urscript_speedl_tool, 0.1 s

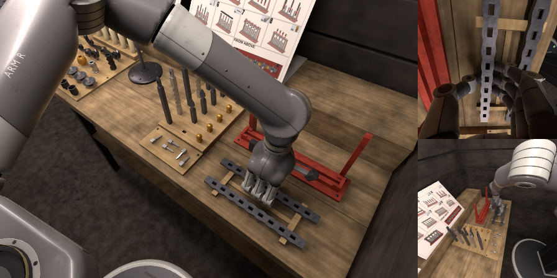R 116 640 329, -2 100 -4, -62 -5 -78, 20, tips 0 -24 175, 30 20 177, 0 20 178, -30 20 177. Base. Camera 668, -5 79 62, 100 6 0

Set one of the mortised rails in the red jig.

speedl(in_tool([0.001, 0.005, -0.042, 0.00, 0.00, 0.00]), a=5)
rq_move(246)
set_thumb([0.000, 0.000, 0.000])
set_index([0.000, 0.000, 0.000])
set_middle([0.000, 0.000, 0.000])
set_ring([0.000, 0.000, 0.000])
set_base([0.000, 0.000, 0.00])
